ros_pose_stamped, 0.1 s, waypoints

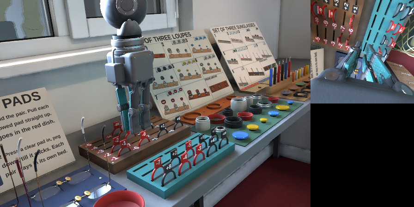R 585 85 91, 1 0 -100, -99 10 -1, 13. Camera 198 463 294, 63 -72 -30, -77 -64 -8
pose: {position: {x: 0.5845, y: 0.0847, z: 0.0914}, orientation: {x: -0.670, y: 0.742, z: -0.003, w: 0.001}}
gripper: {position: 0.0130}

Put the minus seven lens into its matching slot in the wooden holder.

pose: {position: {x: 0.5409, y: 0.1088, z: 0.0833}, orientation: {x: -0.669, y: 0.743, z: -0.002, w: 0.004}}
